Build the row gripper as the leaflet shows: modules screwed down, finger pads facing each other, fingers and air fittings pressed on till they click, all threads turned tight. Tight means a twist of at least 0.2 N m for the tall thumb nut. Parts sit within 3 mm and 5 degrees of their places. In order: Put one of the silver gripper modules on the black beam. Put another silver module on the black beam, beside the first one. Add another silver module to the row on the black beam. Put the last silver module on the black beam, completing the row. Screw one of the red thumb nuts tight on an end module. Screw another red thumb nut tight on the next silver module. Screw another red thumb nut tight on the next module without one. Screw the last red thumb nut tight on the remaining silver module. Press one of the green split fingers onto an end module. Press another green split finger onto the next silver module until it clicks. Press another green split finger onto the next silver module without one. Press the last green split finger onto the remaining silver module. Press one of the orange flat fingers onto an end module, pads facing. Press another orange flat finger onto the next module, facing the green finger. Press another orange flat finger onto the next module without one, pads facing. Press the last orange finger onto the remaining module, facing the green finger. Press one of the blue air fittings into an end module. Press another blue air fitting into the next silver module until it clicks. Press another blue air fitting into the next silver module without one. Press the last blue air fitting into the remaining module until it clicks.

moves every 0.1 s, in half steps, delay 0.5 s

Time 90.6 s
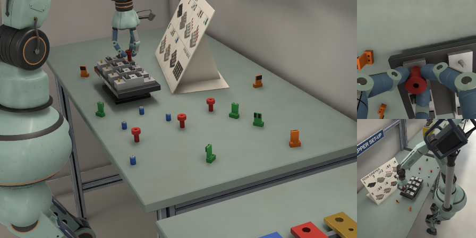C526 R448652707500600500469500405024t500480646i519504646m490516646e413531654

R501496499
R501480499
R502462496t500499500i500503500m497499500
R508454479500496500500t500499501i500504501
R519458461500492500500t500496501i502506501m493499501
R532480437500486500500t500496501i503506501m494498501
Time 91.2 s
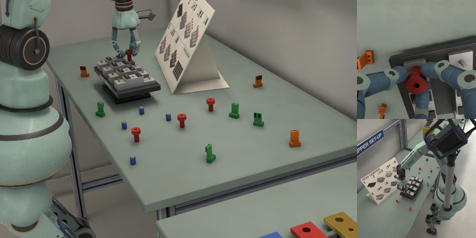C526 R448651707500600500468500405026t500479645i520504645m487517646e413531653

R542506418499482499500i502505501m495498501
R549518408499480499500m497498500
R550522405500478500500m498499500
R550522405499478501500i500501500
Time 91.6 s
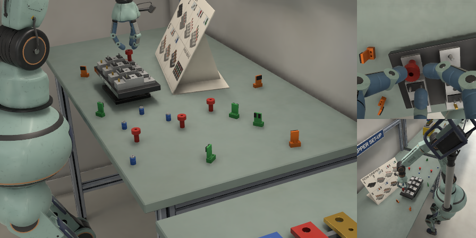C526 R451642703500600501471501404029t500478646i520507646m484516646e409528647

R551522404497478500500
R557524407499478499500
R563524412499478499500
R570524416499478499500
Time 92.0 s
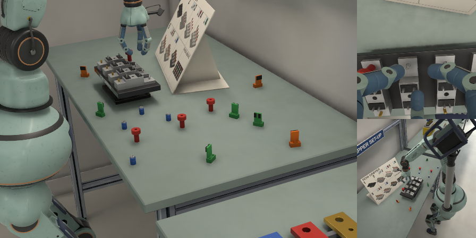C526 R460645684500600501486501401035t500475647i522512647m479513647e410527641

R575524422497478497500
R581526428497478497500
R587524436499478499500
R594524443499478499500
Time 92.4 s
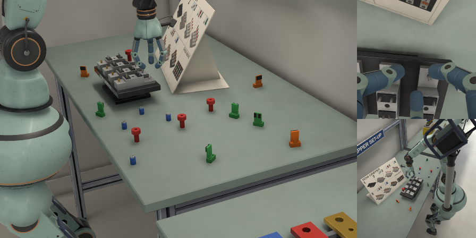C526 R473650664499600501502501400035t500474647i522513647m478513647e416528638

R597524449499478499500
R593524455499478499500
R586522461499480499500
R565520471499486499500
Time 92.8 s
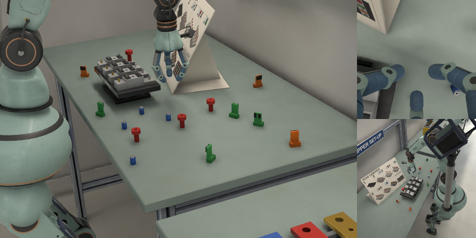C526 R490655649500600501519501402035t500474647i522513647m478513647e428533635

R542518481499492499500
R519510491
hold
hold
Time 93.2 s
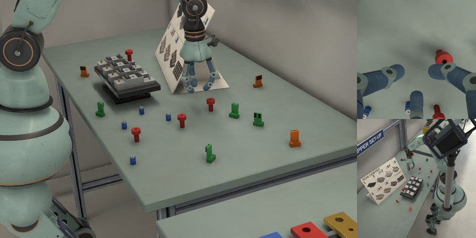C526 R510660638499600501534501406035t500474647i522513647m478513647e443543633

R500500500
R500502500
R499514499
R496528498t500506500i495497500m505497500
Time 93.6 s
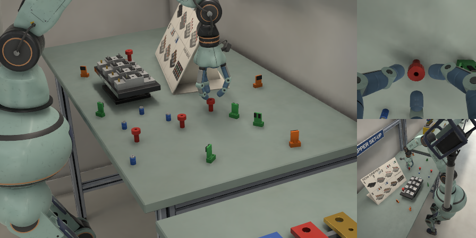C526 R515662636500600500537500407035t500474647i522513647m478513647e447547632

R496532498t500503500i498499500m502499500
R499528499t500506498i492496497m508495497
R499516499t500505500i495498500m504497500
Ri496498500
R500500500t500499500i501500500m499500500
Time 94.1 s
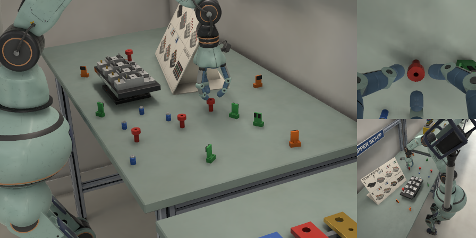C526 R515664636500600500537500407035t500475647i522513647m478513647e448548632

Rt500504497i493496496m507496496
Rt500509494i487492492m513493492
Rt500512494i484491491m516492491
Rm514492492
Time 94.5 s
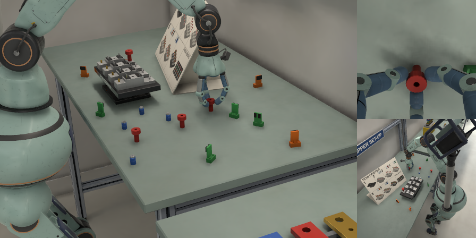C526 R515669635500600500537500407023t500481646i517510646m483510646e450549632

Rt500508496i488493494m511494494
Rt500506498i491495496m509495496
hold
R500496500
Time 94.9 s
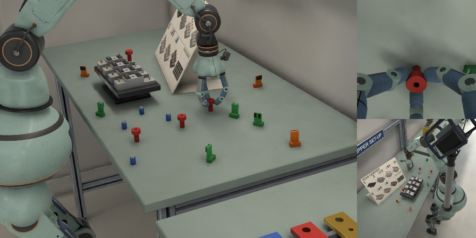C526 R515669635500600500537500407021t500482645i516509645m485509645e450549632

R500480500500498500500t500507497m509495496
R497460503500494500500
R491442508500482500500
R485432513500466500500
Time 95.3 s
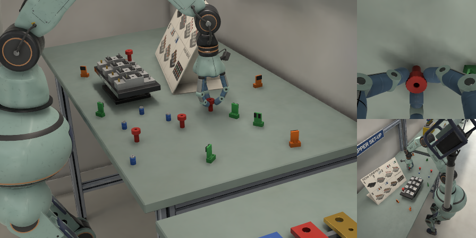C526 R515669635500600500537500407021t500481645i516509645m485509645e450549632

R477440523500448500500
R471458528500434500500t500508497i490494495m510494495
R470474529499428501500t500509496i488493494m512493494
R470484529499428501500t500510495i486492492m513493493
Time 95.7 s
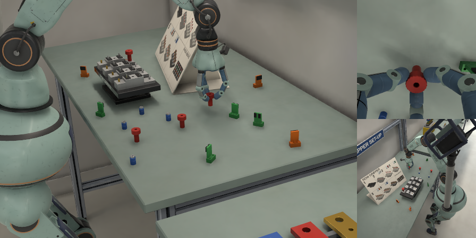C526 R514661636500600500543500410021t500481645i516509645m485509645e446545632

R470490529501428501500t500511495i485492492m514492492
R470494529501428501500
R470496529500428500500
R470496529500428500500
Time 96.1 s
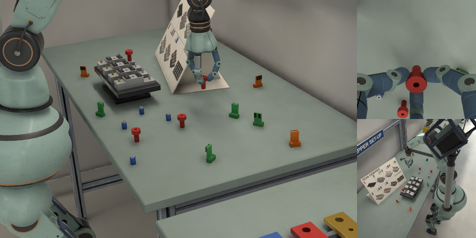C526 R508651642501600500579499439021t500481645i516509645m485509645e437539633

R470494529500428500500
R469496528499426501500
R468496531499426501500
R468496531501428501500
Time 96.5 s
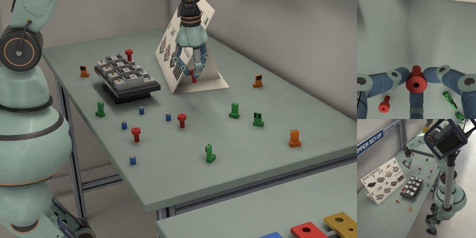C526 R501650648500600500599500489020t500482645i516509645m485509645e432536635

R470496529501428501500
R470494529500428500500
R470496529500428500500
R468496531500428500500
